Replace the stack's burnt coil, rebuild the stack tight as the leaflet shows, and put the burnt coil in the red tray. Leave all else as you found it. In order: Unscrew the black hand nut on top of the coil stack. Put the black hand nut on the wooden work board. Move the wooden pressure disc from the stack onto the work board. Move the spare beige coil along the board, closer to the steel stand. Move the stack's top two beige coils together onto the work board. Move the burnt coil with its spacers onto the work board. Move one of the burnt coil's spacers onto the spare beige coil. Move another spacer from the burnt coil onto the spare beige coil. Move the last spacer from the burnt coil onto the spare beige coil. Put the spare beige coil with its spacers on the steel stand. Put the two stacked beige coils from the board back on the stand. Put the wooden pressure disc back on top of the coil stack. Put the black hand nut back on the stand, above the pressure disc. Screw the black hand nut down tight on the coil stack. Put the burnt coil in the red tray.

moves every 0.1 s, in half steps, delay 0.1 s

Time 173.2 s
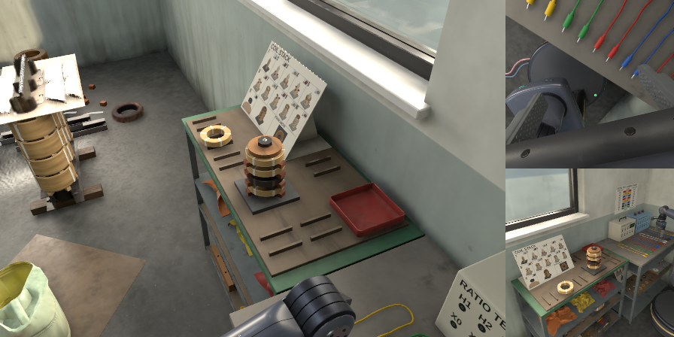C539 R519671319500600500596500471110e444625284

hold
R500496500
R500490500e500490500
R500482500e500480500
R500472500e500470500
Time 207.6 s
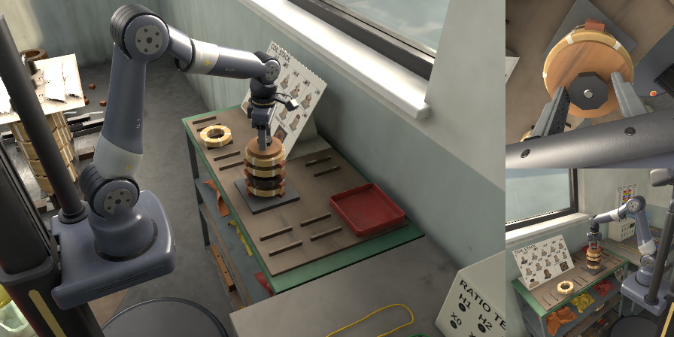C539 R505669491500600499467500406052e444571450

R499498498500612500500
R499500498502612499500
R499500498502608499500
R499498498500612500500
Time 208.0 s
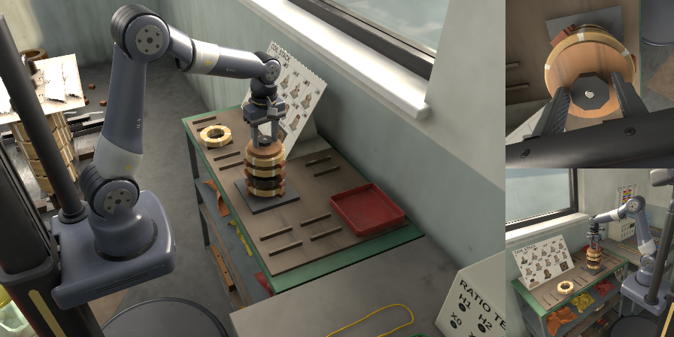C539 R505669491500600500408500460052e444571450

R500498497500610500500
R500498497500612500500
R499498498500608500500
R499500498500572500500
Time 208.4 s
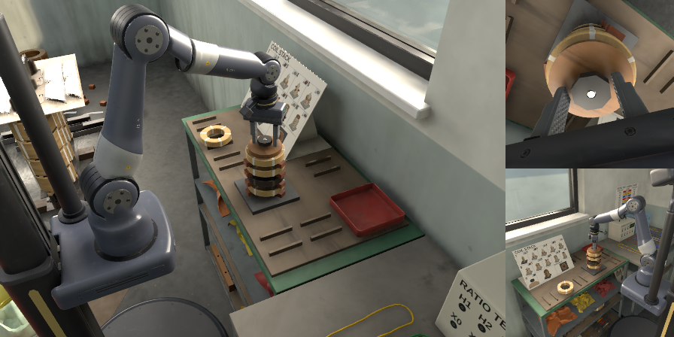C539 R506669491500600500410500543052e444571449

R499500498
R499498498500504500500
R499498498
R499498498500500500478
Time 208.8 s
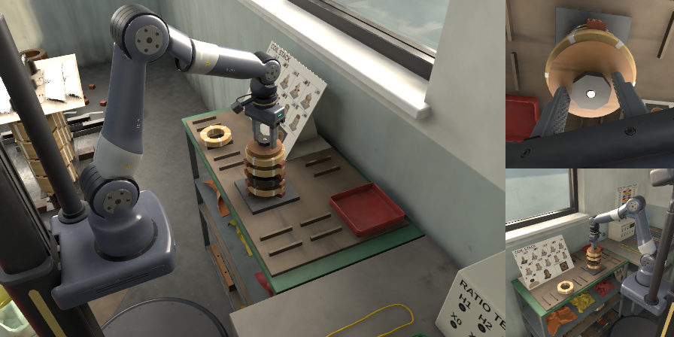C539 R505669491500600500428500569052e444571449

hold
hold
hold
R500500497500482500500
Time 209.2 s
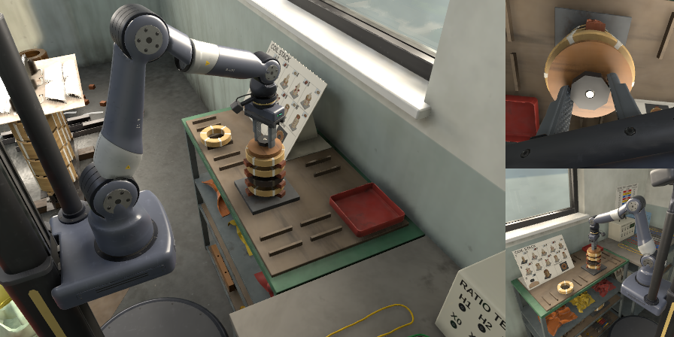C539 R505669491500600500428500569043e444571449

R500500497500440500500
R500500497500404500500
R500500497500390500500
R500500497500390500500
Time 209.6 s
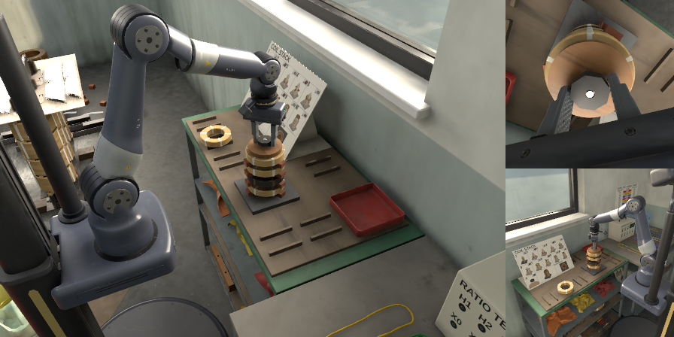C539 R505669491500600500403500526043e444571450

R500500497500388500500
R500500497500388500500
R500500497500390500500
R500500497500388500500
